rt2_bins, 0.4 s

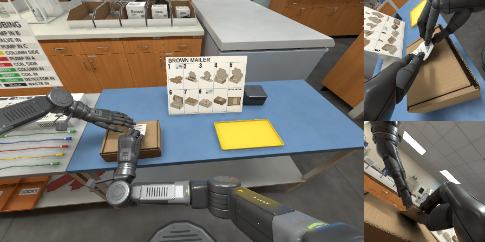R 452 180 916, 87 -3 -50, 50 -1 87, 0, tips 16 40 124, 22 49 125, 4 51 124, -12 51 121, -28 49 109. L 500 290 880, 0 0 -100, -24 97 0, 30, tips 55 -104 75, 27 -143 96, 4 -153 102, -18 -145 98, -40 -123 85. Base. Head -3 46. Camera 86 0 1399, 67 -4 -74, -5 -100 0

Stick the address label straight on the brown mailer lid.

0 128 128 128 128 128 128 255 128 128 128 128 128 128 128 128 128 128 128 128 128 128 128 129 123 118 128 128 128 175 128 128 128 128 128 128 128 128 128 128 128 128 128 128 128 128 128 128 128 128
